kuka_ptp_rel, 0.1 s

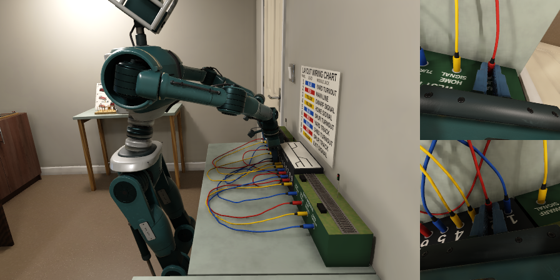R joints 75 -9 -106 50 -98 59 -116, 525 101 52, 16 13 -98, 0 99 13, 11. L joints 74 57 -102 70 -92 55 -164, 525 431 50, 16 0 -99, -1 100 0, 11. Torso joints 469. Base. Camera 324 -1049 508, -6 95 -30, 100 5 -5

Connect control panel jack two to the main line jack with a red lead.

R: PTP_REL {A1 -0.03, A2 -0.18, A3 0.08, A4 -0.45, A5 0.10, A6 0.03, A7 -0.32}
R: GRIP(0.0)
L: PTP_REL {A1 -0.06, A2 -0.16, A3 0.07, A4 -0.31, A5 0.09, A6 -0.01, A7 -0.18}
L: GRIP(0.0)
